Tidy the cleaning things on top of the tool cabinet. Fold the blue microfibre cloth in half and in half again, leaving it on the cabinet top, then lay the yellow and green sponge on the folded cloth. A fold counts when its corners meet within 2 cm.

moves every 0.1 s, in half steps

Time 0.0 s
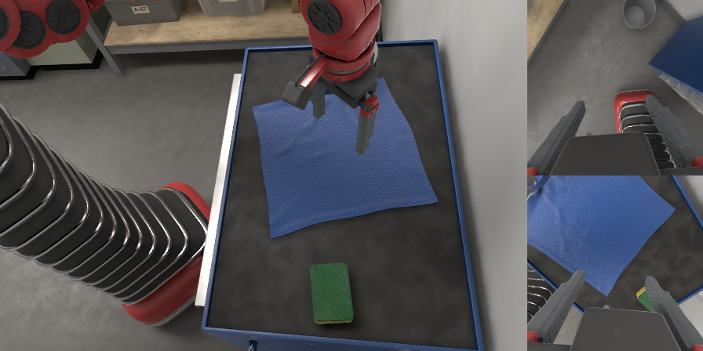C560 R510630335500600500564500423080e471567363 L436632515500600500564500423080e389567499

R498498500 L496498499
R500506500492502503500
R506518499477508505500
R510528501467510508500 L498498500
R512534504463512509500
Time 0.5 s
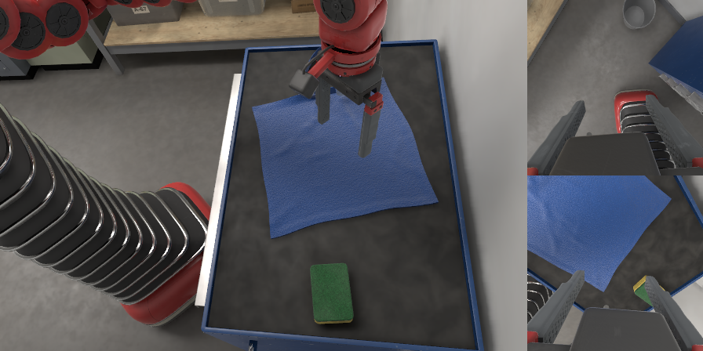C560 R512633335496599486560491421080e473572368 L436632516500600500564500423080e390567499

R507544505477520509500
R503560504496528503500
R504574502512536498500
R508582501517538492500
R510586503517540490500e507526459 Le506496501
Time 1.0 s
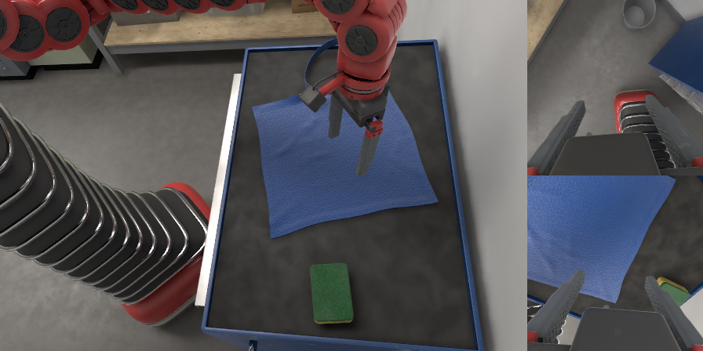C560 R514650336490599487539492408080e476578368 L436632515500600500564500423080e389567498

R511588505517540490500e505540460 Le504496501
R508582503516536488500
R506570501512530485500
R502558498508528483500e487492472
R502538502506518487500e491476477
